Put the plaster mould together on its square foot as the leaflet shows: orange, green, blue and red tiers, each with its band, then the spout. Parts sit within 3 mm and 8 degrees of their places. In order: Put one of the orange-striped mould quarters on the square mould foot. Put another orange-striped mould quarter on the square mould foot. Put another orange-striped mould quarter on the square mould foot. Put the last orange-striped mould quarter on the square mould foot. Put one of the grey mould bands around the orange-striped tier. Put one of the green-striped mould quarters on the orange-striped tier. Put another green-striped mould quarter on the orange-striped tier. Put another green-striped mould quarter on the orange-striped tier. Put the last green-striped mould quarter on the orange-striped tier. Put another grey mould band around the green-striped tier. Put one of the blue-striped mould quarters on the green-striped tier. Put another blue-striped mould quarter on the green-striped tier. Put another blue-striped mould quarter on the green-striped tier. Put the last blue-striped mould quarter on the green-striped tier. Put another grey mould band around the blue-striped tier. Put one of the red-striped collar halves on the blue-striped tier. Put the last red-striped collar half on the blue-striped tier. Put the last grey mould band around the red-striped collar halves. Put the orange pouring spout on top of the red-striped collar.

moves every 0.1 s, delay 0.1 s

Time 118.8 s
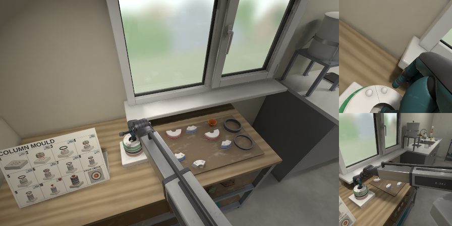C543 R448689409480598506466488593021t515518622i516575623m507533576r492529571l483531562e483641360

Ri499502500m500501504r500501503
Rm500501503r500501503l500501505
Rr499501503l500502504
Rm500501503r499501503l500501502
Rm499501503r500501503l500501502
Rm499501503l500500502
Rm500501503
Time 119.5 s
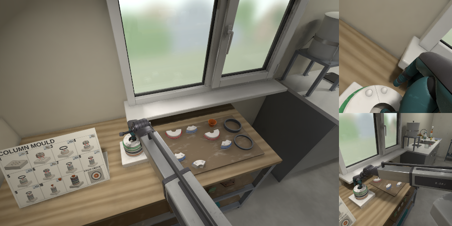C543 R448689409480598506466488593024t515517622i515577623m506535584r491531578l482532569e484641360

Rm500501503
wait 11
R501485501
R504472501500501500500
R520473501500503499500
R537480502499506497500
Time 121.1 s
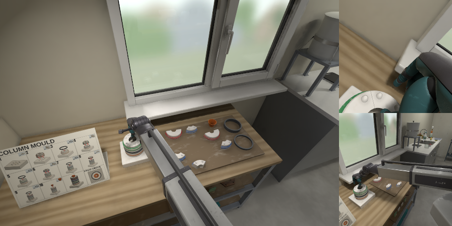C543 R448683409480598506467487594024t515517622i515577623m506536587r492532578l482532570e484635360

R548488503499507497500
R554494503499507497500
R556497503499506497500
R556500503499506497500
R556502503499506497500
